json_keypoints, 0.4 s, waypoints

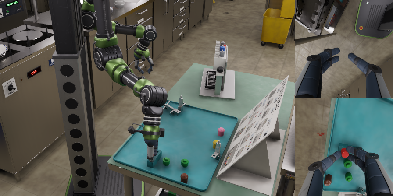R 276 -576 955, 1 10 -99, 11 99 10, 12, tips 0 -15 146, 12 14 147, -12 16 146. L 249 226 911, 19 1 -98, -98 -4 -19, 20, tips 0 19 145, 12 -18 147, -12 -18 147. Base. Camera 260 -1524 1772, 0 86 -51, 100 0 0
{"right": {"points": [274.4, -587.8, 1074.5, 273.7, -591.6, 953.5, 277.3, -559.6, 956.8], "thumb": [0.0, -14.6, 145.5], "index": [11.5, 14.3, 146.6], "middle": [-11.5, 15.5, 146.4]}, "left": {"points": [225.9, 225.1, 1028.3, 229.4, 225.6, 906.7, 268.9, 227.2, 914.5], "thumb": [0.0, 19.0, 145.3], "index": [11.5, -18.4, 147.0], "middle": [-11.5, -18.4, 147.0]}, "base": [0.0, 0.0, 0.000]}

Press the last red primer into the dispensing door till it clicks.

{"right": {"points": [274.5, -587.8, 1074.5, 274.4, -585.5, 954.1, 276.7, -565.7, 956.2], "thumb": [0.0, -8.9, 143.6], "index": [11.5, 9.8, 145.1], "middle": [-11.5, 11.1, 146.4]}, "left": {"points": [226.0, 225.3, 1028.3, 229.2, 225.6, 906.6, 269.2, 227.2, 914.5], "thumb": [0.0, 19.2, 145.3], "index": [11.5, -18.3, 147.0], "middle": [-11.5, -18.3, 147.0]}}
